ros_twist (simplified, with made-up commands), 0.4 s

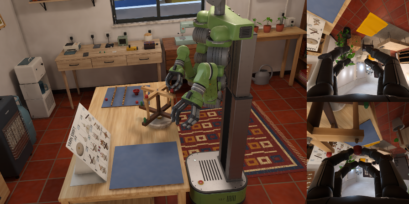R 342 147 295, 39 63 -67, -84 54 2, 17, tips 18 -16 146, 18 16 146, -18 7 143, -18 -7 143. L 354 662 385, 54 47 -70, -66 75 0, 37, tips 18 26 146, 18 -26 147, -18 -26 146, -18 26 146. Base. Camera 467 1594 1032, 0 -87 -50, -100 5 -7

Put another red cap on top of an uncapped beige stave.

right_twist: {linear: {x: 0.004, y: 0.000, z: -0.027}, angular: {x: -0.02, y: -0.02, z: 0.00}}
right_gripper: {position: 0.002}
right_thumb: {thumb_x: 0.000, thumb_y: 0.000, thumb_z: 0.000}
right_index: {index_x: 0.000, index_y: 0.000, index_z: 0.000}
right_middle: {middle_x: 0.000, middle_y: 0.000, middle_z: 0.000}
right_ring: {ring_x: 0.000, ring_y: 0.000, ring_z: 0.000}
left_twist: {linear: {x: 0.000, y: 0.000, z: 0.000}, angular: {x: 0.00, y: 0.00, z: 0.00}}
left_gripper: {position: 0.037}
left_thumb: {thumb_x: 0.000, thumb_y: 0.000, thumb_z: 0.000}
left_index: {index_x: 0.000, index_y: 0.000, index_z: 0.000}
left_middle: {middle_x: 0.000, middle_y: 0.000, middle_z: 0.000}
left_ring: {ring_x: 0.000, ring_y: 0.000, ring_z: 0.000}
cmd_vel: {linear: {x: 0.000, y: 0.000}, angular: {z: 0.000}}
